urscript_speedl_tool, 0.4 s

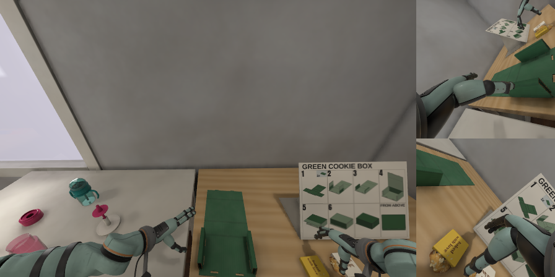R 372 531 208, 0 100 0, -8 0 100, 77, tips 12 -6 105, 18 84 106, 4 84 105. L -111 525 264, 25 93 27, -63 37 -68, 81, tips 68 -26 87, 22 -120 81, 4 -129 86. Base. Camera 1381, -1 49 87, 100 2 0

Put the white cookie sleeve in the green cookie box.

speedl(in_tool([-0.200, -0.025, 0.012, 0.00, 0.00, 0.00]), a=5) # right
rq_move(11) # right
set_thumb([0.000, 0.000, 0.000]) # right
set_index([0.000, 0.000, 0.000]) # right
set_middle([0.000, 0.000, 0.000]) # right
speedl(in_tool([0.001, 0.000, -0.001, 0.00, 0.00, 0.00]), a=5) # left
rq_move(0) # left
set_thumb([0.000, 0.000, 0.000]) # left
set_index([0.000, 0.000, 0.000]) # left
set_middle([0.000, 0.000, 0.000]) # left
set_base([0.000, 0.000, 0.000])
